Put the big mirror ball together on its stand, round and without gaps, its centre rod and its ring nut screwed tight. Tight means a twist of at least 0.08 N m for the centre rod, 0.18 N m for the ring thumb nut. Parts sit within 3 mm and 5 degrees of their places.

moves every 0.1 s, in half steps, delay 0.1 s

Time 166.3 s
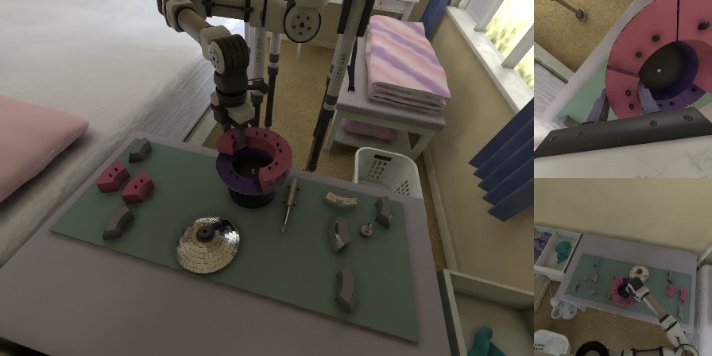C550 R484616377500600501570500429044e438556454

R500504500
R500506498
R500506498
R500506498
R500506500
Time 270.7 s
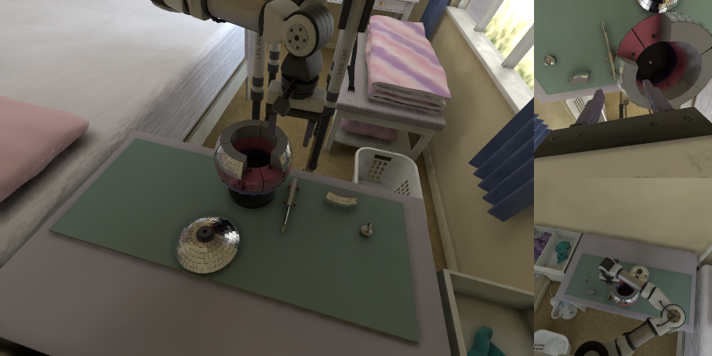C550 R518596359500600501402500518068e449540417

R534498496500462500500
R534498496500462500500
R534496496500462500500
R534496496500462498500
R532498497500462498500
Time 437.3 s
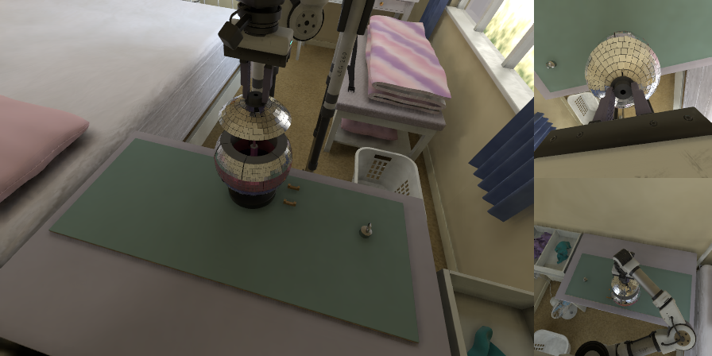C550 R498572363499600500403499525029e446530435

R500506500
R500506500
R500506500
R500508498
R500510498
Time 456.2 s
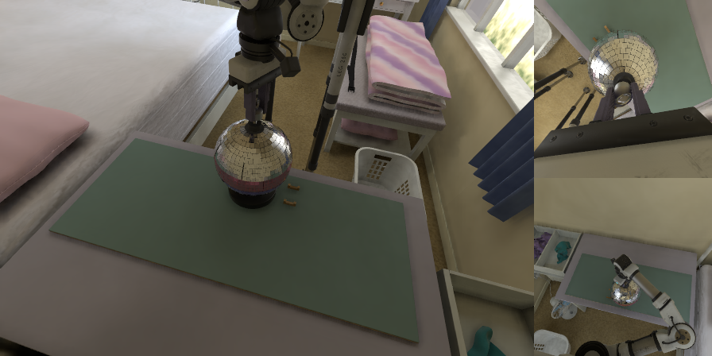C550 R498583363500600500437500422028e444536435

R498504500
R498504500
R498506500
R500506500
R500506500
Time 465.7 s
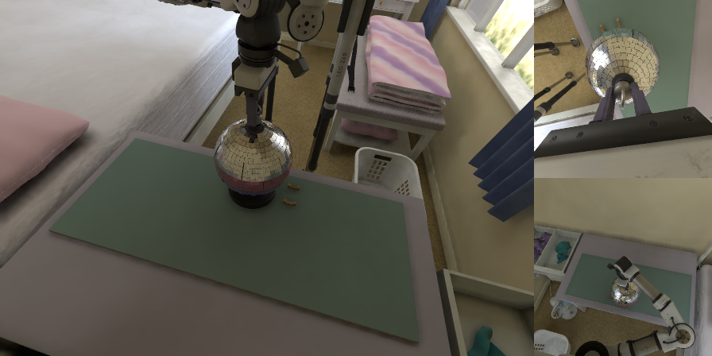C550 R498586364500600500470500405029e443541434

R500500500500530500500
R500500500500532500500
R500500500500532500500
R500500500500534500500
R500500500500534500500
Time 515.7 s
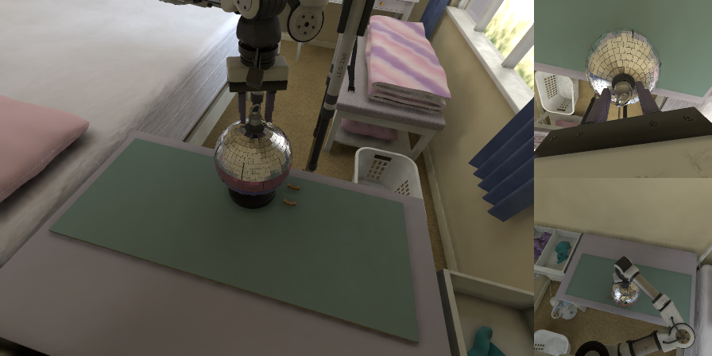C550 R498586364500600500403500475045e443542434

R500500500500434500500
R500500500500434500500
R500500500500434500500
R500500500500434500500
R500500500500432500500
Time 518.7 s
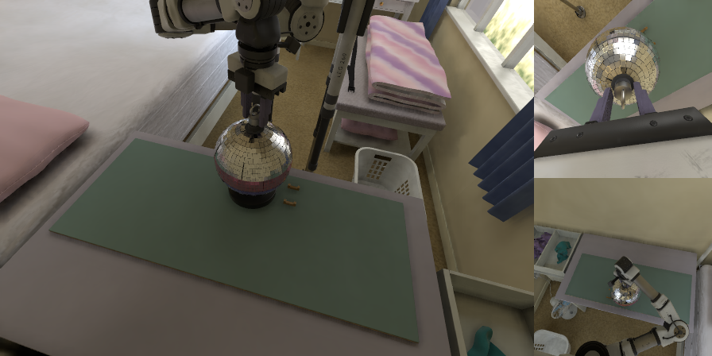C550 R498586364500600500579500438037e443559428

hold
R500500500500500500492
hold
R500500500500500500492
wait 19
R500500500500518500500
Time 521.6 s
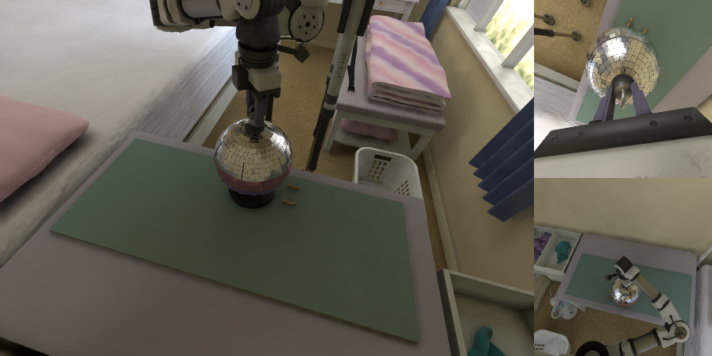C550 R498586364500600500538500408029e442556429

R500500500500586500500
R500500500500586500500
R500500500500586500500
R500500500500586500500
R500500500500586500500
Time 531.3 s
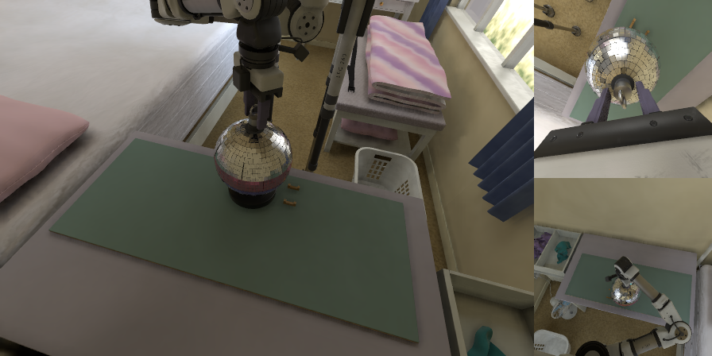C550 R498586364500600500557500418045e442552430

R500500500500448500500
R498500500500472500500
hold
hold
hold
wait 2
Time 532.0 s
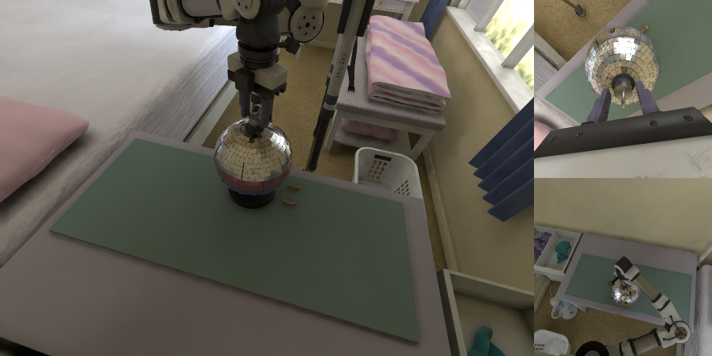C550 R498586364500600499579500438045e442555430

hold
R500500500500500500492
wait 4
R500500500500500500492
hold
R500500500500500500492
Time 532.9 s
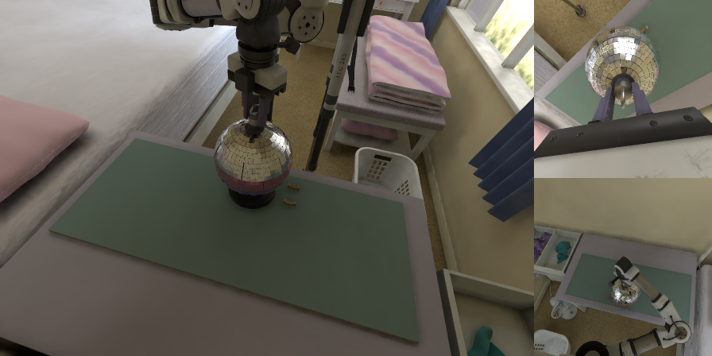C550 R498586363500600499579500438030e442555430

hold
R500500500500500500492
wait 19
R500500500500508500500
R500500500500520500500
R500500500500530500500
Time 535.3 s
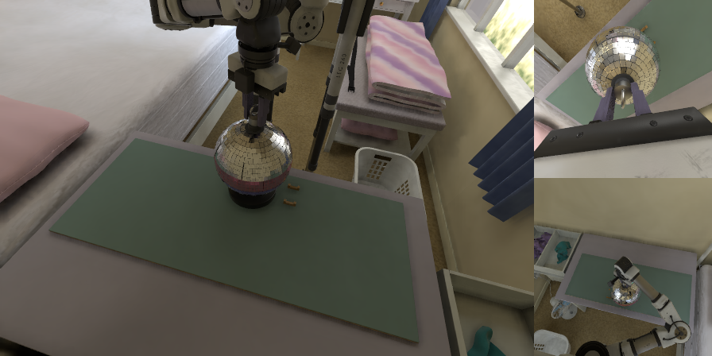C550 R498586363500600499577500436029e442555430

R500500500500532500500
R500500500500532500500
R500500500500534500500
R500500500500534500500
R500500500500534500500
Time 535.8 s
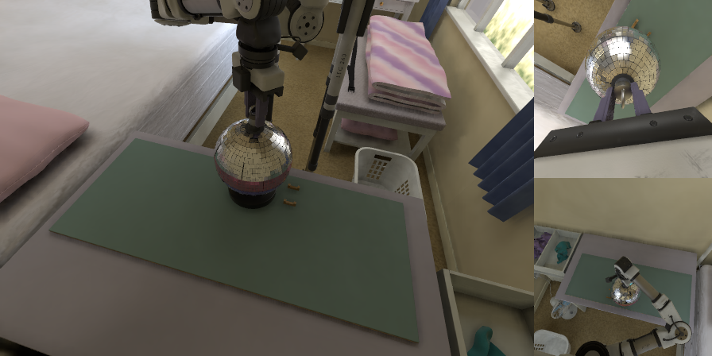C550 R498586363499600500555500417029e442553430

R500500500500532500500
R500500500500532500500
R500500500500534500500
R500500500500534500500
R500500500500534500500
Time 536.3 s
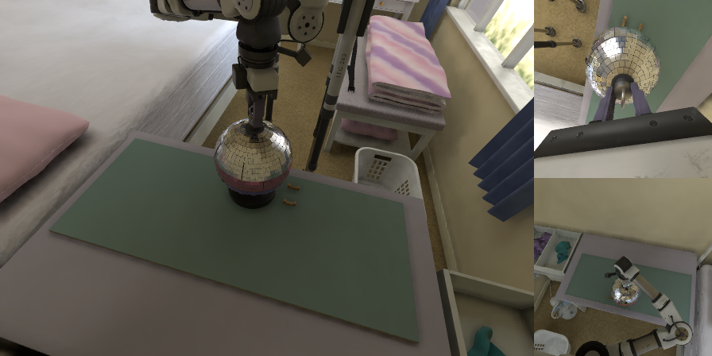C550 R498586364499600500529500404029e442550431

R500500500500532500500
R500500500500532500500
R500500500500532500500
R500500500500534500500
R500500500500534500500
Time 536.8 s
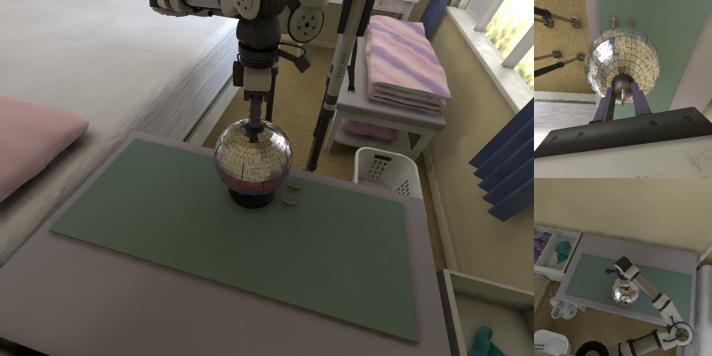C550 R498586364499600500501500400029e443547432

R500500500500526500500
hold
R500500500500504500500
hold
hold
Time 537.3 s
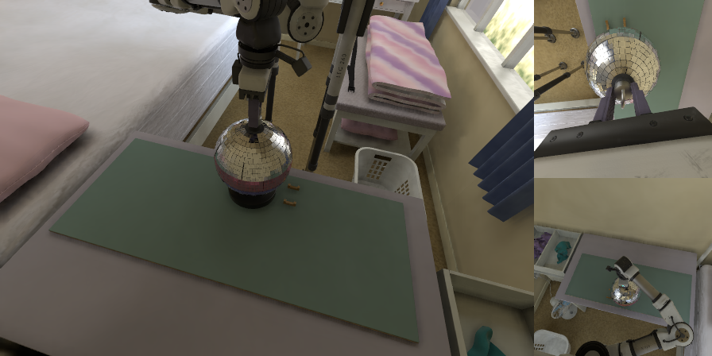C550 R498586364499600500486500401029e443546432

R500500500500504500500
R500500500500530500500
R500500500500558500500
R500500500500574500500
R500500500500578500500
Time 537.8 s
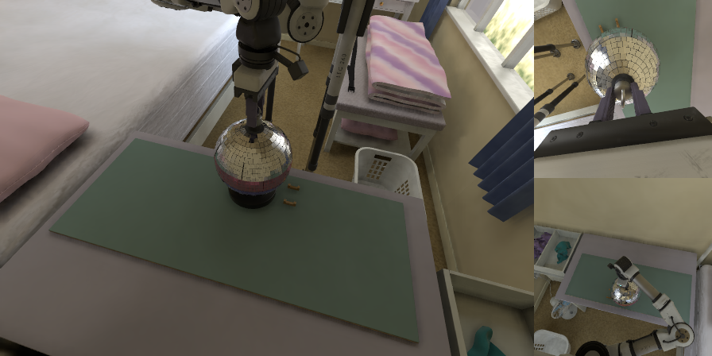C550 R498586364499600500461500408029e443544433

R500500500498578500500
R500500500498578500500
R500500500498578500500
R500500498500578500500
R500500500500578500500
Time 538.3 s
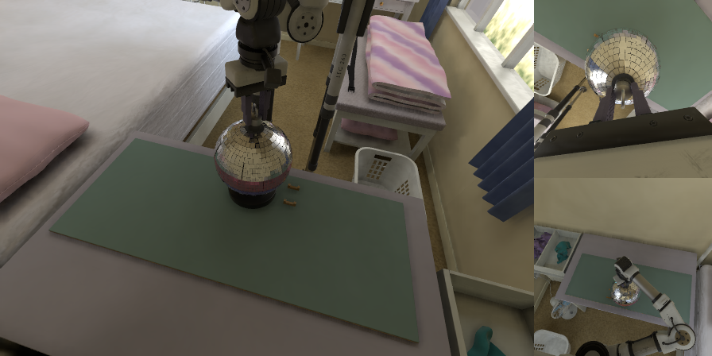C550 R498586364500600500412500453029e444537436

R500500500500578500500
R500500500500578500500
R500500500500576500500
R500500500500576500500
R500500500500578500500
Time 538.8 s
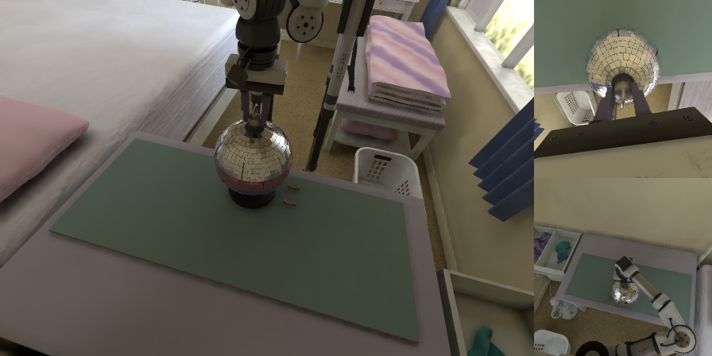C550 R498586364500600500402500519029e446529438

R500500500500578500500
R500500500500578500500
R500500500500500500500
hold
hold
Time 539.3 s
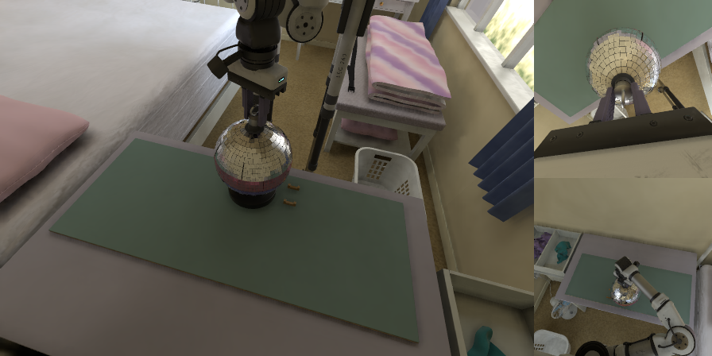C550 R498586364500600500415500553029e449523439

hold
hold
R500500500500500500516
hold
hold
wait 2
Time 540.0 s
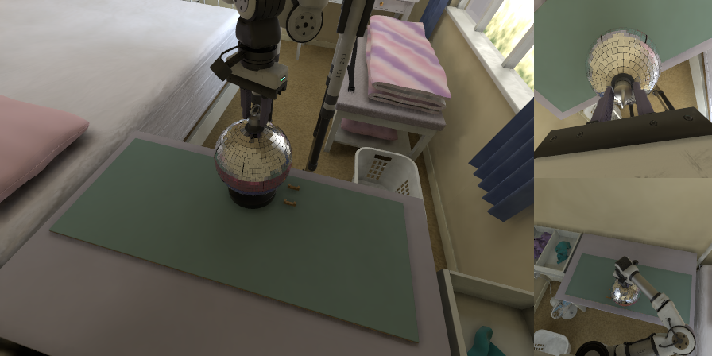C550 R498586364500600500414500551041e448524439

hold
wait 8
Re498508498
Re486536490
Re477568482
Re474584476
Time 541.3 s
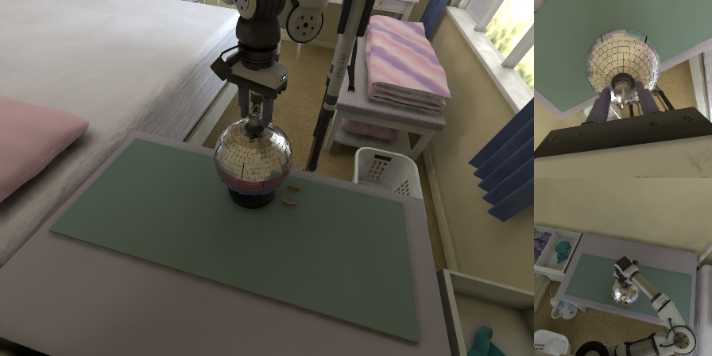C550 R498586364500600500414500551045e447527439

Re479590473
Re485588472
Re491590469
Re496588466
Re502586465
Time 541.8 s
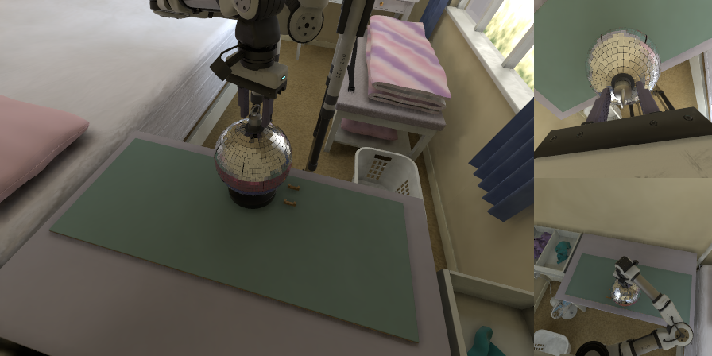C550 R498586364500600500414500551045e442549432

hold
hold
hold
hold
hold
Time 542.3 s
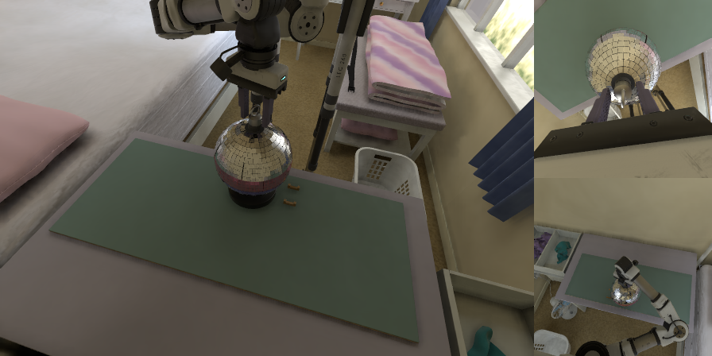C550 R498586364500600500414500551045e443559428

R500500500500496500500
R500500500500476500500
R500500500500456500500e507544481
R500500500500442500500e512558474
R500502498500440500500
R500498500500440500500
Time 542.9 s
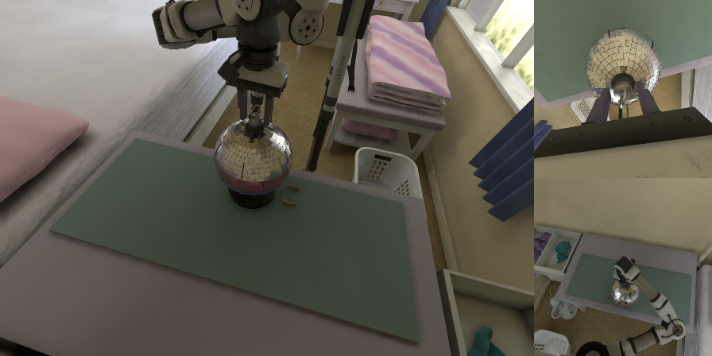C550 R498587364500600500404500527045e444566425

R500504502500440500500
R500500500500440500500
R502500500500440500500
R502498500500440500500
R500500500500440500500
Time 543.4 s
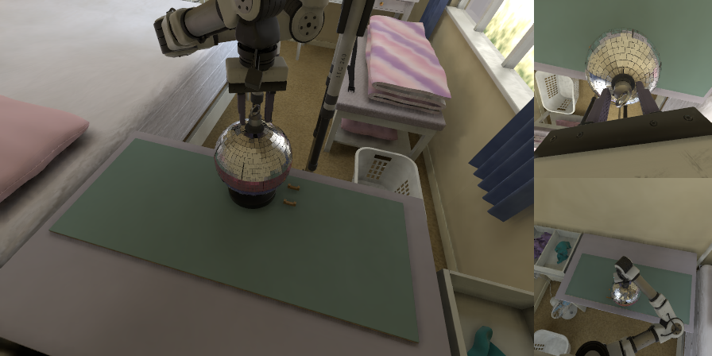C550 R498587364500600500403500475045e444569424

R498500500500442502500
R498500500500442502500
R500500500500440500500
R500500498500440500500
R500500498500440500500
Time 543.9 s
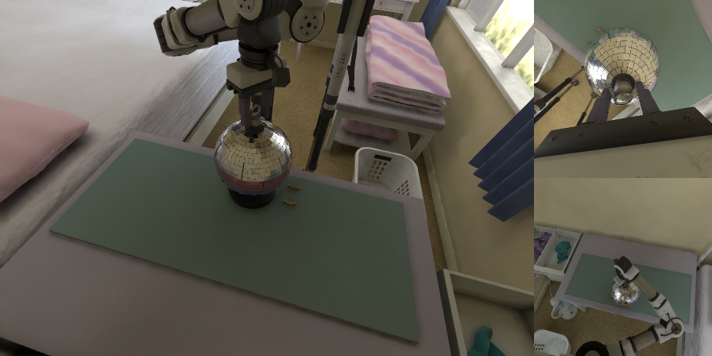C550 R498586364499600500428500430045e444568424

R500500500500440500500
R500500500502440500500
R500500500500440500500
R500500500500440500500
R500500502500440500500
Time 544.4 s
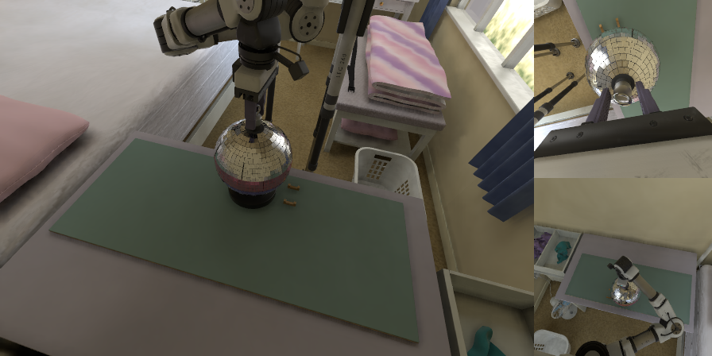C550 R498586363499600500473500404045e444568423

R498500500500442500500
R500500500500442500500
R500500500500440500500
R500500500500440500500
R500500500500440500500
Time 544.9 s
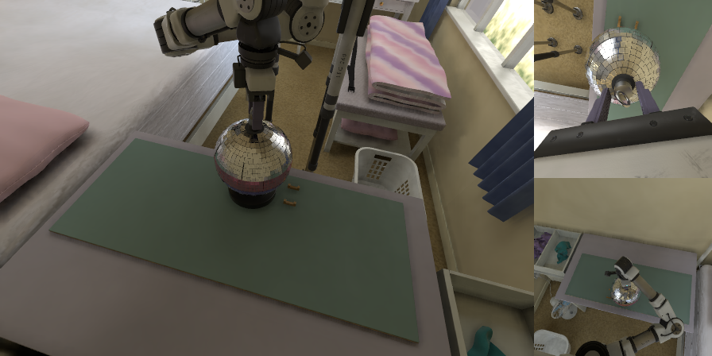C550 R498586364499600500525500403045e444568424

R500500500500440500500
R500500500500440502500
R500500498500440502500
R500500498500440500500
R500500500502444500500
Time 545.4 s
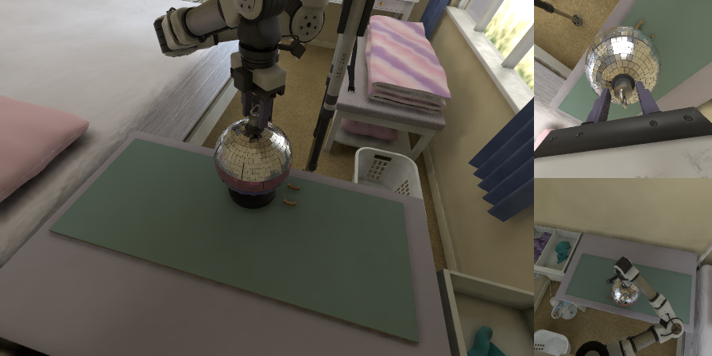C550 R498586364499600499570500429045e444568424

R500500500502464500500
R500500500500486500500
hold
hold
hold
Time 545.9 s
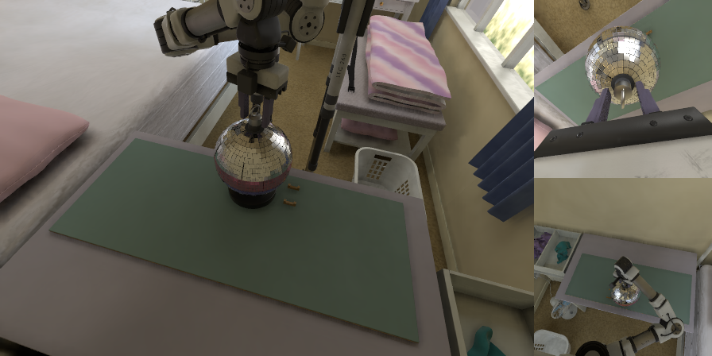C550 R498587363499600499587500450045e444568424

hold
hold
R500500500500500500492
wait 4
R500500500500500500492
hold
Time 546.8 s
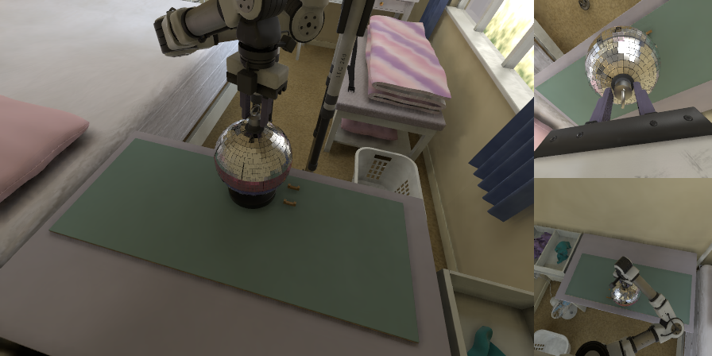C550 R498586363499600499586500450037e444568424

R500500500500500500492
hold
R500500500500500500492
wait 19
R500500500500518500500
R500500502500550500500
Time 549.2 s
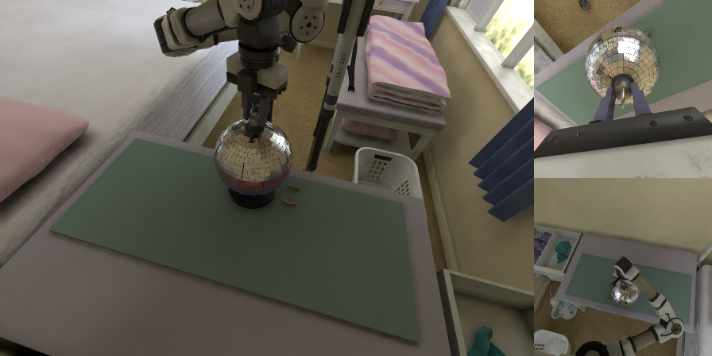C550 R498586363499600499586500450029e444568424

R500500502500576500500
R500500500500586500500
R500500500500586500500
R500500500500586500500
R500500502500588500500
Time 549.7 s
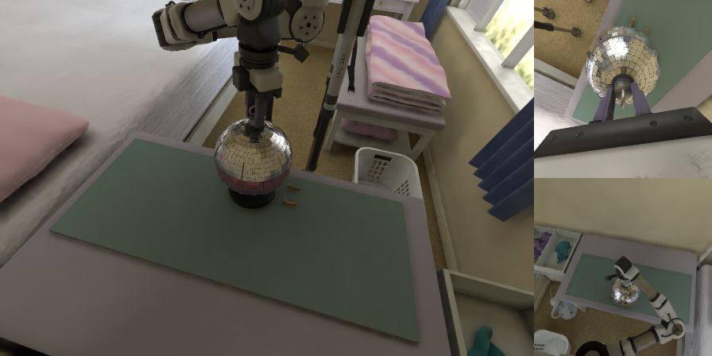C550 R498587364499600500543500410029e443565425

R500500502500588500500
R500500500500586500500
R500500500500586500500
R500500500500586500500
R502500502498588500500
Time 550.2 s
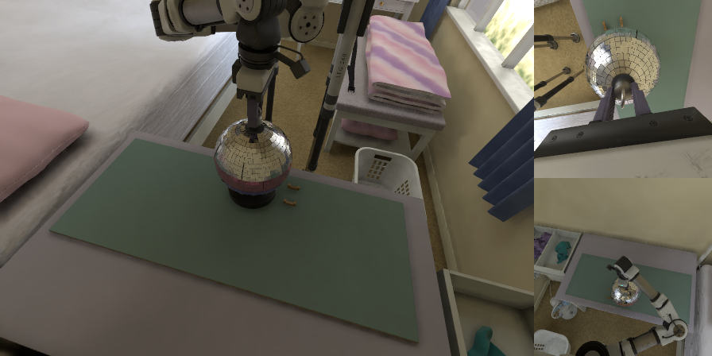C550 R498587364499600501470500405029e443560427

R502500500498588500500
R500500500500586500500
R500500500500586500500
R500500500500586500500
R502500500500588500500
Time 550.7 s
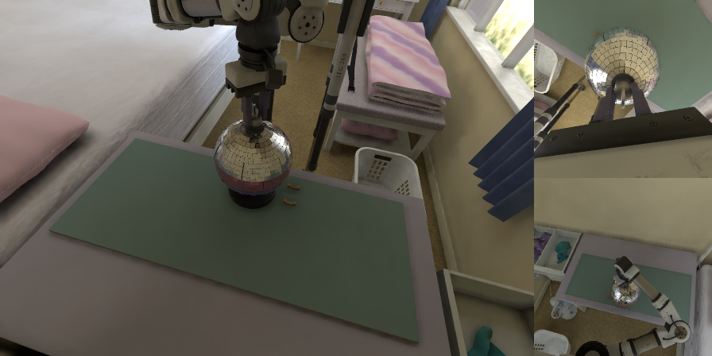C550 R498587364500600501413500451029e442554430

R502500500500588500500
R500500500500586500500
R500500500500586500500
R500500500498588500500
R502500500498588500500
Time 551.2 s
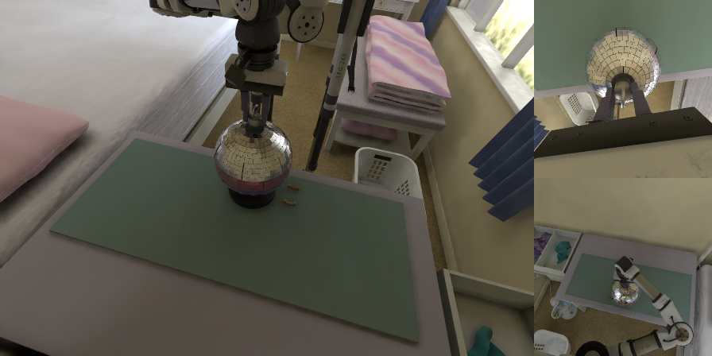C550 R498587364500600501403500524029e442547432

R502500500500588500500
R500500500500588500500
R500500500500570500500
R500500500500538500500
R500500500500500500500
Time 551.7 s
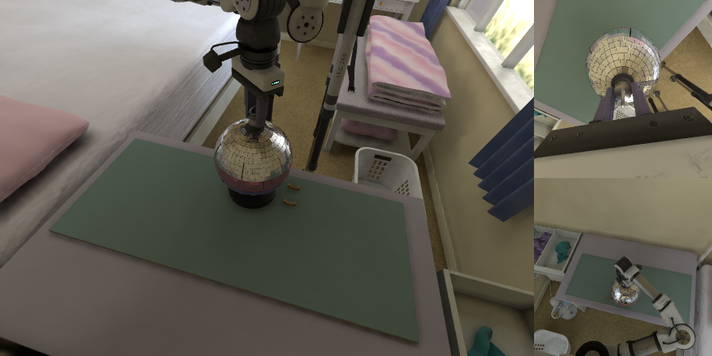C550 R498587364500600500443500582029e443539435

hold
hold
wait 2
R500500500500500500516
hold
hold
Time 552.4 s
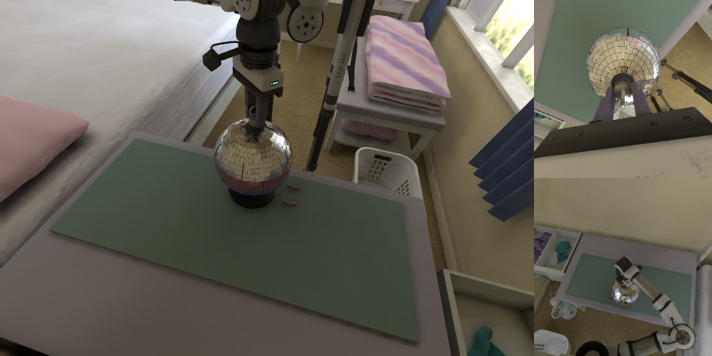C550 R498587364500600500444500583029e443539435

hold
hold
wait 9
R500500500500494500500
R500500500500472500500
R500500500500448500500
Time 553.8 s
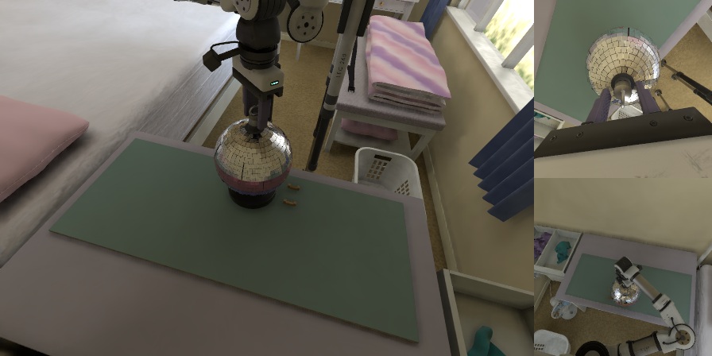C550 R498587364500600500441500581045e443539435

R500500500500436500500
R500500498500434500500
R500500500500434500500
R500500500500434500500
R500500500500434500500
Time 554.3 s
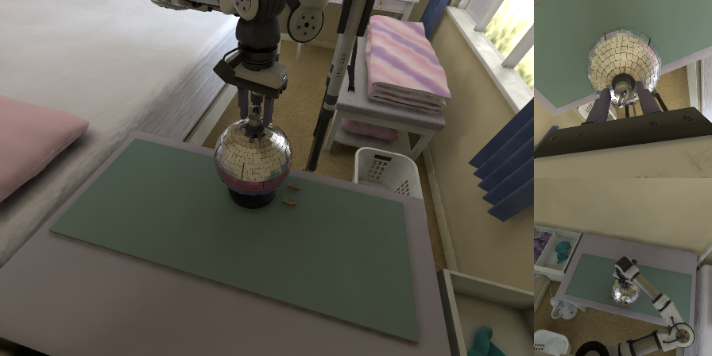C550 R498587364500600500407500538045e443544433

R500500498500434500500
R500502498500438500500
R500500500500460502500
R500500502
hold
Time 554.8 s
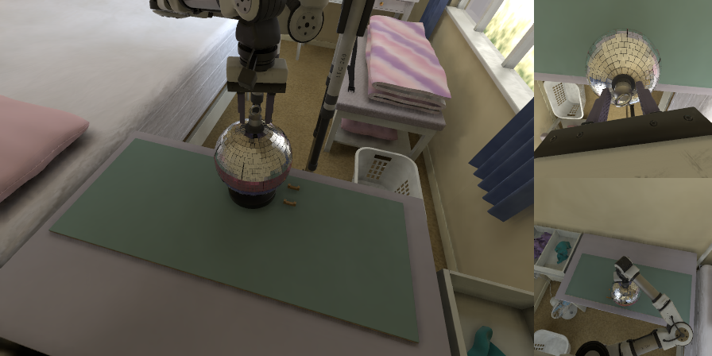C550 R498587363500600500400500492045e442548432

hold
hold
hold
hold
R500500500500500500492
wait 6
R500500500500500500492
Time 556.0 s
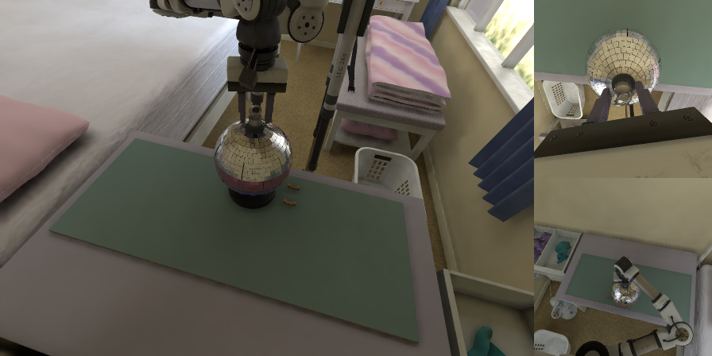C550 R498587364500600500400500492037e442548432

hold
R500500500500500498492
hold
R500500500500500500492
hold
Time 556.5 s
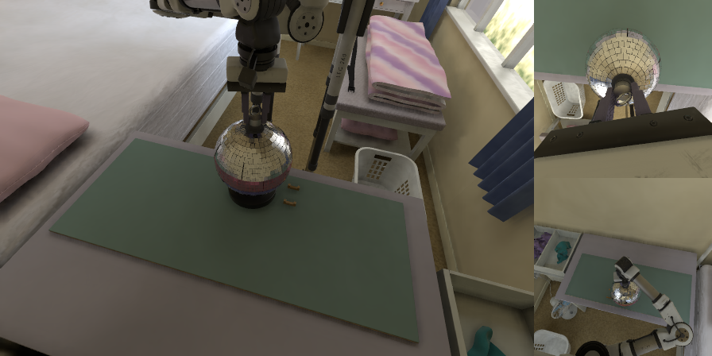C550 R498587364500600500400500492029e442548432

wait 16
R500500500500502500500
R500500500500510500500
R500500500500520500500
R500500500500524500500
R500500500500518500500
R500500500500492500500
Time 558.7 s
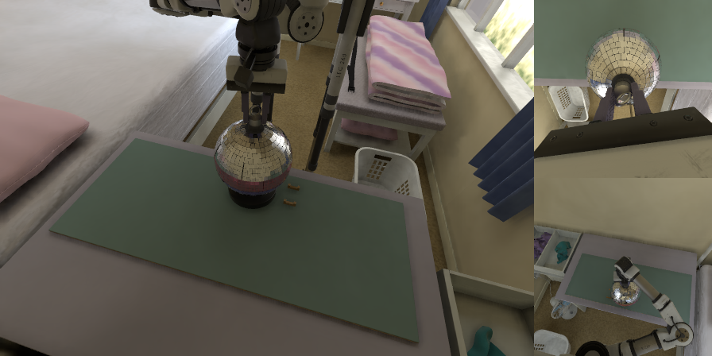C550 R498587364500600500400500502029e442547432

hold
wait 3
R500500500500498500516
hold
hold
hold
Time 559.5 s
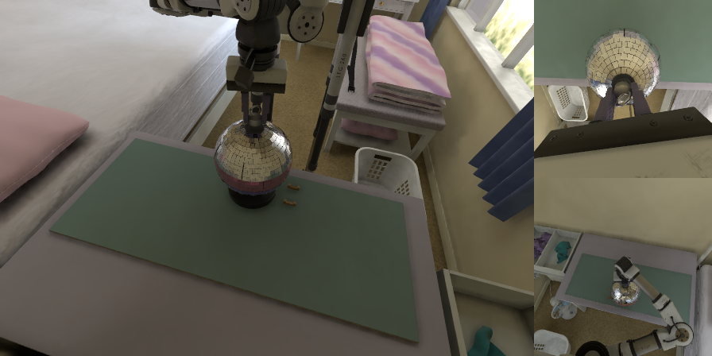C550 R498587364500600500400500499028e442548432

hold
hold
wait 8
R500500500500492500496e501484506
R500500500500482500491e504470510
R500500500500478500500e503478508
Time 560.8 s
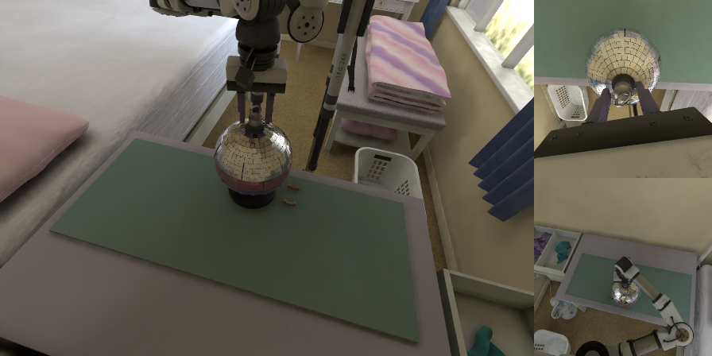C550 R498587363500600500400500497044e442547433

R500500500500478500500
hold
hold
hold
R500500500500500500465
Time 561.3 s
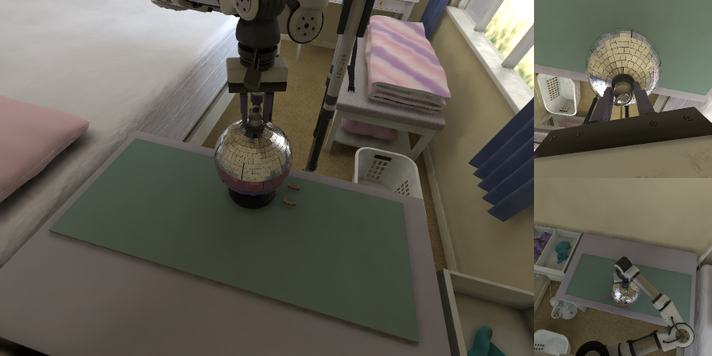C550 R498587364500600500401500483035e443544433

hold
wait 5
R500500498500502500500
R500500498500504500500
R500500500500506500500
hold
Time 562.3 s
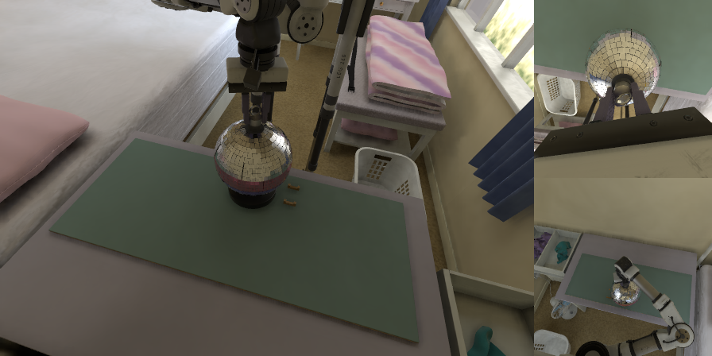C550 R498587364500600500401500484028e443544433

R500500500500504500500
R500500500500504500500
R500500500500504500500
R500500500500504500500
hold
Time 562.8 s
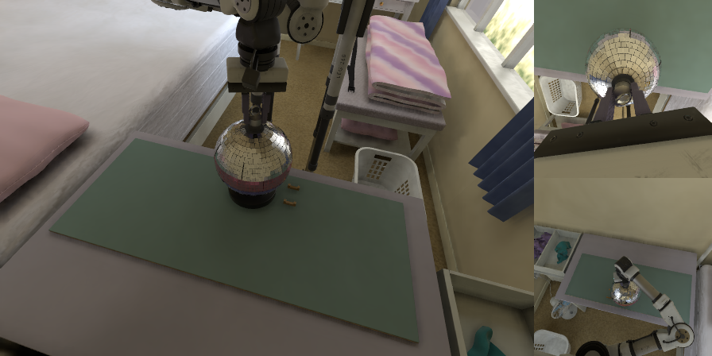C550 R498587363500600500401500487028e443544433

hold
R498500500500502500500
R498500500500504500500
hold
hold
hold
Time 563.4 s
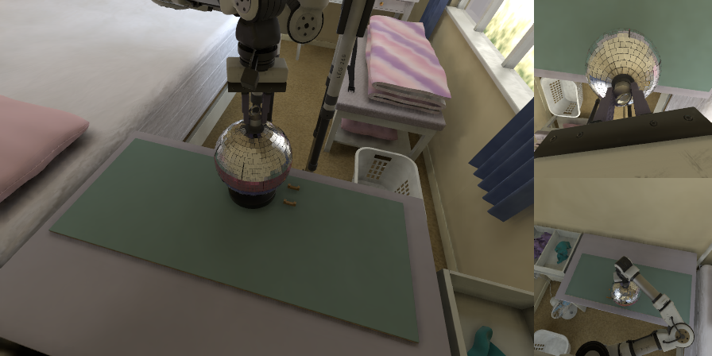C550 R498587364500600500401500488028e443544434

hold
R500500502500504500500
hold
R498500500500506500500
hold
R500500500500506500500
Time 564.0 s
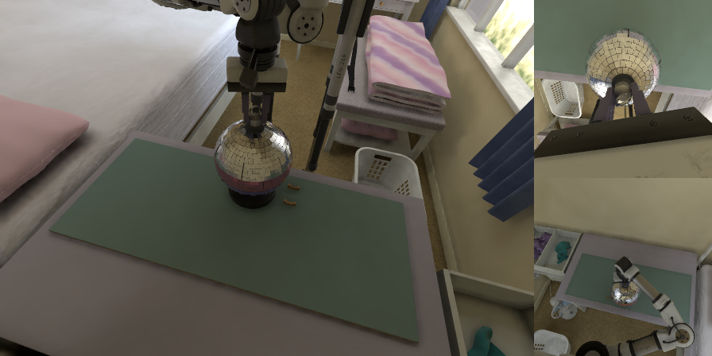C550 R498587364500600500400500491028e443544434

R500500498500506500500
R500500500500500500500
hold
hold
hold
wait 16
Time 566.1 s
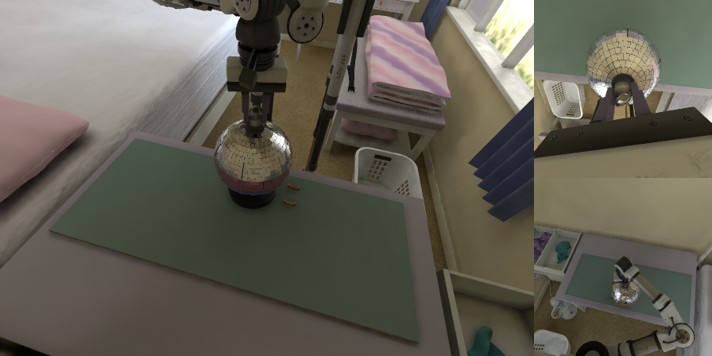C550 R498587364500600500400500492028e443543434

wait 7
R500500502500500500500
R500500502500502500500
hold
R500500500500504500500
hold
R500500500500504500500
hold
R500500500500504500500
hold
